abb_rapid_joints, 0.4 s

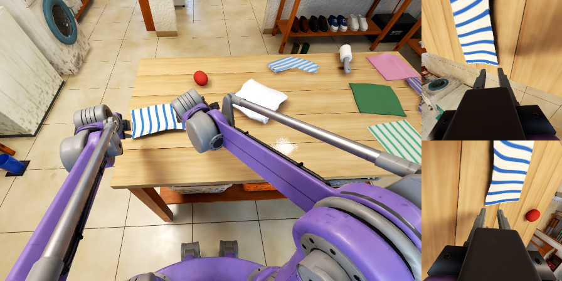R joints -29 8 109 -15 56 -66, 484 57 91, 48 8 -87, 86 14 49, 27. L joints 14 -5 111 5 53 -96, 450 283 91, 49 8 -87, -86 -13 -49, 27. Torso joints 286. Camera 28 -3 670, 54 -2 -84, -5 -100 0
T_ROB_R: MoveAbsJ [-28.6,8.1,109.1,-15.2,55.9,-66.0], vmax, fine, tool0;
T_ROB_R: g_MoveTo 26.7;
T_ROB_L: MoveAbsJ [13.9,-4.8,110.6,5.1,53.0,-96.4], vmax, fine, tool0;
T_ROB_L: g_MoveTo 26.7;
Set_torso [285.7];

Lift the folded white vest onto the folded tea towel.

T_ROB_R: MoveAbsJ [-27.0,7.7,108.4,-15.1,56.6,-61.8], vmax, fine, tool0;
T_ROB_R: g_MoveTo 23.7;
T_ROB_L: MoveAbsJ [11.6,-3.3,109.8,4.6,53.8,-92.5], vmax, fine, tool0;
T_ROB_L: g_MoveTo 23.7;
